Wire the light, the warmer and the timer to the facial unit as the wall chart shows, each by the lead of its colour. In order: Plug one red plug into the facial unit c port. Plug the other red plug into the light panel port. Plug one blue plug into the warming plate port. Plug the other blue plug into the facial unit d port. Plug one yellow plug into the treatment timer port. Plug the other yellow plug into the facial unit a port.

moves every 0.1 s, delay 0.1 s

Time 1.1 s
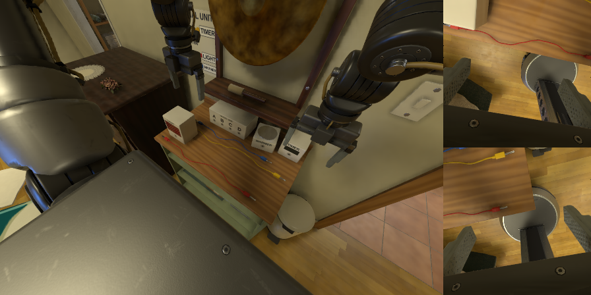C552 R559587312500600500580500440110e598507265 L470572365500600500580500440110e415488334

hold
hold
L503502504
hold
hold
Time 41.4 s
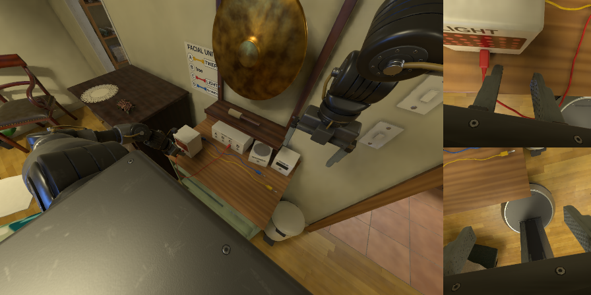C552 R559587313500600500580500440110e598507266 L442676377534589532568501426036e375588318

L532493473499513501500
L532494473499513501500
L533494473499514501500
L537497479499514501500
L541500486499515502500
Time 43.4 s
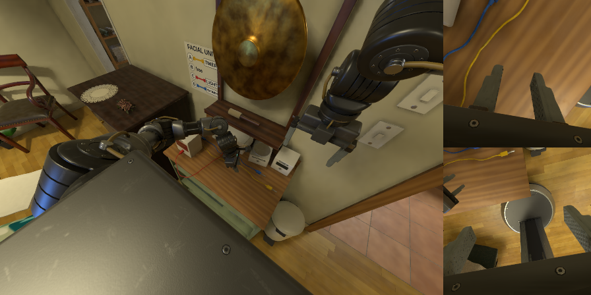C552 R559587313500600500580500440110e598507266 L523677354531595494472503404036e441606351

L541510507503513503500
L541510506503513503500
L538510506503513502500
L529511506502510501500
L520512506501505501500
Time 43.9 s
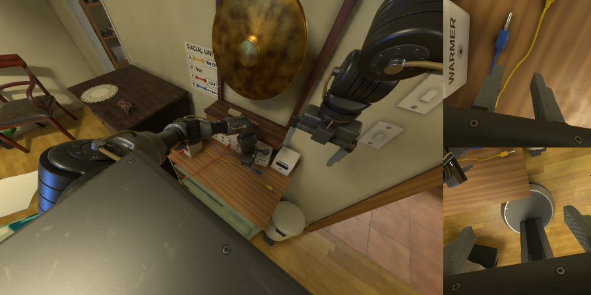C552 R559587313500600500580500440110e598507266 L543682357525596490449505414036e467604351

L515513506500502500500
L513512506500502500500
L508508503
L504503501
L501500500501500499500
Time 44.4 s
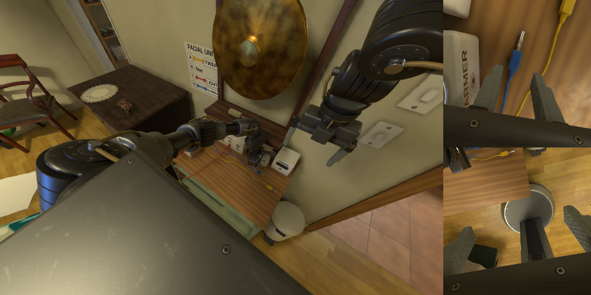C552 R559587313500600500580500440110e598507266 L551688360524597489444504417036e480603348

hold
hold
hold
L502507499499501501494
L505514499
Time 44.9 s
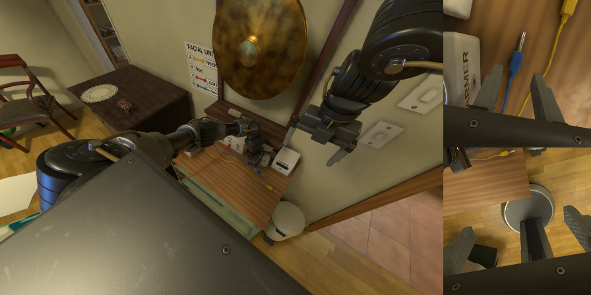C552 R559587313500600500580500440110e598507266 L551688360525596490444506417036e479603349

L506518499499502501500
L505518499500502500497
L503513499500501500500
L502509500
L502507500
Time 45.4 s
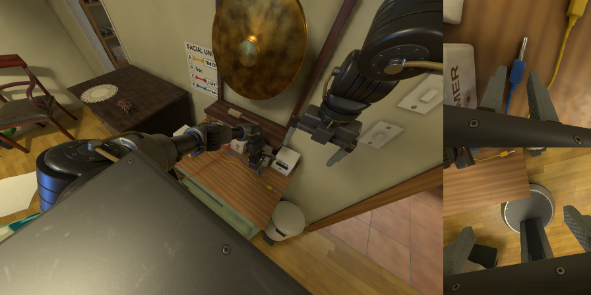C552 R559587313500600500580500440110e598507266 L553696360523596488441504419027e486604345

L502507499
hold
hold
hold
hold
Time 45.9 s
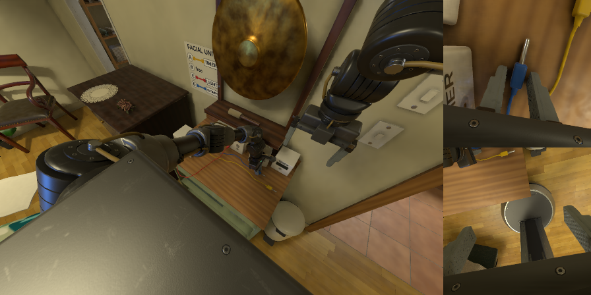C552 R559587313500600500580500440110e598507266 L554699360523597488442504419027e489605343

L499501499500500500494
L499502499500500500473
hold
hold
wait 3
L499493497
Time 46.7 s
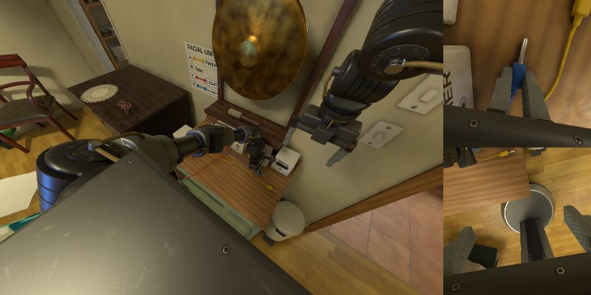C552 R559587313500600500580500440110e598507266 L554699360523596488442504419014e489605343

L499485493
L500480492500499500500
L502481490
L509487486499498500500
L517493480499498500500
